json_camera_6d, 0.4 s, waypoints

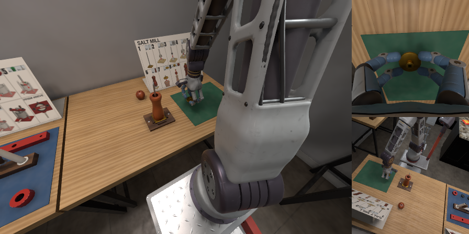R 82 -93 644, 0 66 75, -47 -66 58, 32, tips 18 -25 129, 18 23 130, -18 22 130, -18 -24 130. Camera 483, 0 -65 -76
{"arm": {"position": [0.082, -0.093, 0.644], "rotation": [-0.880, 0.358, -0.311, -0.474, -0.664, 0.579], "gripper": 0.032, "thumb": [0.018, -0.025, 0.129], "index": [0.018, 0.023, 0.130], "middle": [-0.018, 0.022, 0.130], "ring": [-0.018, -0.024, 0.130]}}

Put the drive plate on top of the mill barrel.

{"arm": {"position": [0.021, -0.168, 0.511], "rotation": [-0.880, 0.358, -0.312, -0.474, -0.663, 0.579], "gripper": 0.017, "thumb": [0.018, -0.024, 0.129], "index": [0.018, 0.019, 0.129], "middle": [-0.018, 0.019, 0.129], "ring": [-0.018, -0.019, 0.128]}}
